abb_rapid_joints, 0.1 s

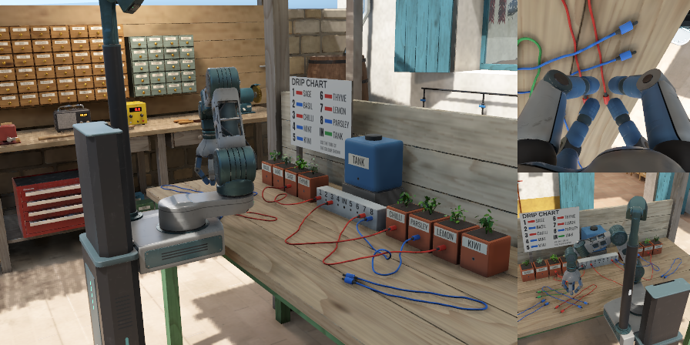R joints 12 -89 19 102 0 60 -77, 307 338 967, 0 0 -100, -90 44 0, 23, tips 0 -21 158, 21 0 157, 0 21 158, -21 0 158. Torso joints 594. Base. Camera -435 -1427 1466, 45 86 -24, 88 -48 -3
MoveAbsJ [11.8,-88.8,18.6,101.8,-0.4,59.8,-76.9], vmax, fine, tool0;
g_MoveTo 22.8;
Set_thumb [0.0,-20.8,157.6];
Set_index [21.5,0.0,156.9];
Set_middle [0.0,21.0,158.0];
Set_ring [-21.3,0.0,157.7];
Set_torso [593.6];
Set_base [0.0,0.0,0.0];

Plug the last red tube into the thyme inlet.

MoveAbsJ [4.7,-85.8,22.9,95.1,-0.4,62.1,-77.7], vmax, fine, tool0;
g_MoveTo 22.9;
Set_thumb [0.0,-21.2,157.6];
Set_index [21.3,0.0,156.9];
Set_middle [0.0,20.9,158.0];
Set_ring [-21.2,0.0,157.7];
